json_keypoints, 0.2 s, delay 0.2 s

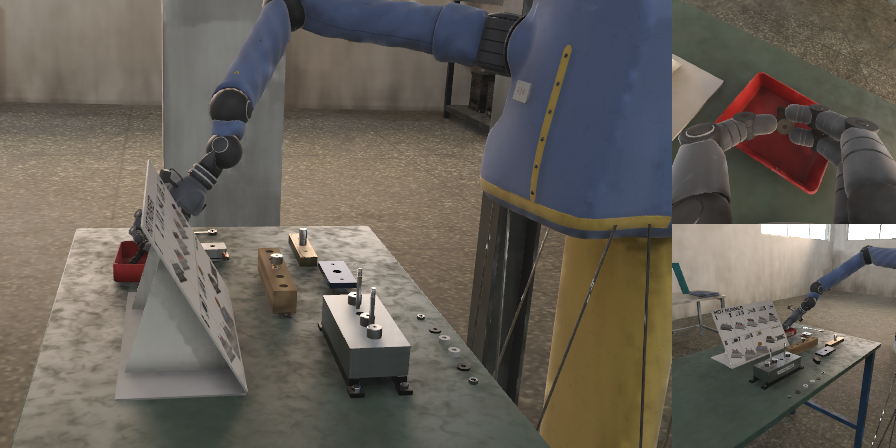R 893 -274 50, 67 10 -74, 22 -97 8, 11, tips 0 -20 158, 15 11 160, -15 18 160. Base. Camera 1184 1356 604, -39 -88 -29, -92 39 5
{"arm": {"points": [812.6, -286.1, 137.9, 889.5, -259.2, 48.4, 896.6, -289.7, 50.8], "thumb": [0.0, -19.7, 158.3], "index": [15.2, 10.7, 160.2], "middle": [-15.2, 17.7, 159.6]}, "base": [0.0, 0.0, 0.000]}

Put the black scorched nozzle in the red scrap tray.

{"arm": {"points": [812.3, -286.4, 138.2, 888.5, -255.9, 48.5, 897.1, -293.4, 51.4], "thumb": [0.0, -23.9, 158.3], "index": [15.2, 14.7, 160.3], "middle": [-15.2, 21.7, 159.4]}}
